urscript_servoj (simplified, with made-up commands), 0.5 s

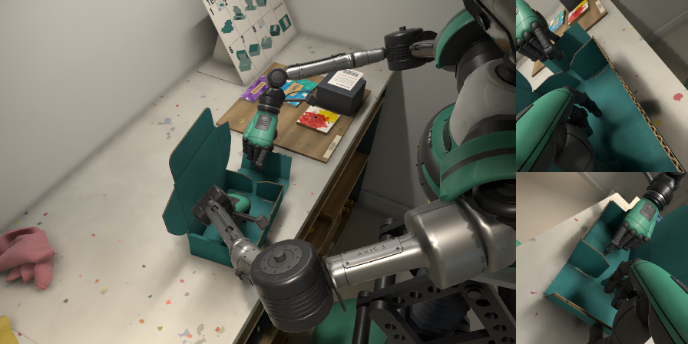R joints 41 52 -55 86 100 -63 -72, 446 -193 53, 0 7 -100, 6 100 7, 29, tips 16 15 107, 17 73 107, 6 44 74, -10 40 66, -22 39 59. L joints 71 28 -101 76 111 -42 -64, 453 12 16, 1 0 -100, 8 100 0, 44, tips 13 -7 123, 15 -88 124, 6 -43 74, -10 -40 66, -21 -39 60. Torso joints 333. Base. Camera 230 690 906, 18 -69 -70, -96 -28 2
right: servoj([0.7170, 0.9018, -0.9528, 1.5072, 1.7521, -1.0982, -1.2566])
right: rq_move(179)
right: set_thumb([0.016, 0.015, 0.107])
right: set_index([0.017, 0.073, 0.107])
right: set_middle([0.006, 0.044, 0.074])
right: set_ring([-0.010, 0.040, 0.066])
right: set_little([-0.022, 0.039, 0.059])
left: servoj([1.2425, 0.4926, -1.7590, 1.3267, 1.9460, -0.7322, -1.1179])
left: rq_move(138)
left: set_thumb([0.013, -0.007, 0.123])
left: set_index([0.015, -0.088, 0.124])
left: set_middle([0.006, -0.043, 0.074])
left: set_ring([-0.010, -0.040, 0.066])
left: set_little([-0.021, -0.039, 0.060])
set_torso([0.333])
set_base([0.000, 0.000, 0.0000])

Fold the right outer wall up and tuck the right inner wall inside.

right: servoj([0.7134, 0.8903, -0.9483, 1.4605, 1.7628, -1.1084, -1.2980])
right: rq_move(193)
right: set_index([0.017, 0.064, 0.107])
right: set_middle([0.007, 0.044, 0.074])
right: set_little([-0.021, 0.038, 0.059])
left: servoj([1.2242, 0.4764, -1.7712, 1.2892, 1.9396, -0.7351, -1.1332])
left: rq_move(115)
left: set_thumb([0.011, 0.001, 0.123])
left: set_index([0.016, -0.089, 0.125])
left: set_middle([0.007, -0.043, 0.075])
left: set_little([-0.021, -0.038, 0.060])
